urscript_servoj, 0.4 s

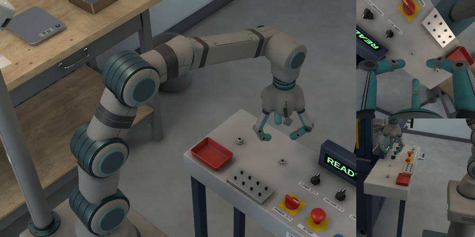R joints 8 10 13 86 0 71 -113, 556 -145 128, 0 0 -100, -25 97 0, 61, tips 0 -40 171, 35 21 171, -35 20 171. Camera -428 -825 1338, 48 54 -70, 71 -71 -6
servoj([0.1428, 0.1829, 0.2276, 1.4953, 0.0023, 1.2386, -1.9663])
rq_move(171)
set_thumb([0.000, -0.040, 0.171])
set_index([0.035, 0.021, 0.171])
set_middle([-0.035, 0.020, 0.171])

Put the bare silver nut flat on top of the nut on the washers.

servoj([0.1437, 0.1868, 0.2302, 1.4949, 0.0018, 1.2322, -1.9756])
rq_move(198)
set_thumb([0.000, -0.031, 0.163])
set_index([0.025, 0.014, 0.161])
set_middle([-0.025, 0.014, 0.161])
